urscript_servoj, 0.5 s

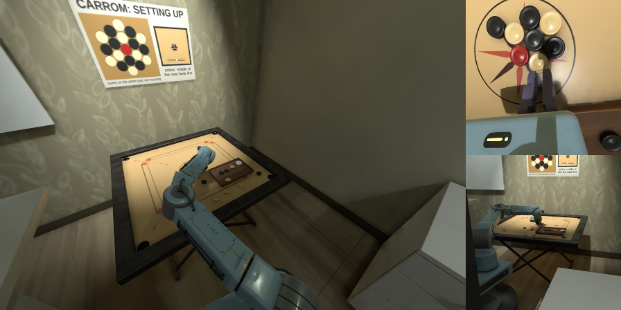R joints -35 79 -79 72 -53 -71 -39, 807 66 519, 59 13 -80, 22 -97 0, 10. Torso joints 121. Base. Camera 22 152 1128, 77 -30 -56, -36 -93 0
servoj([-0.6070, 1.3800, -1.3768, 1.2595, -0.9290, -1.2382, -0.6791])
rq_move(221)
set_torso([0.121])
set_base([0.000, 0.000, 0.0000])

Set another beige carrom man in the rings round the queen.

servoj([-0.6300, 1.3155, -1.3856, 1.3845, -0.9231, -1.2919, -0.7537])
rq_move(122)
set_base([0.000, 0.000, -0.0002])
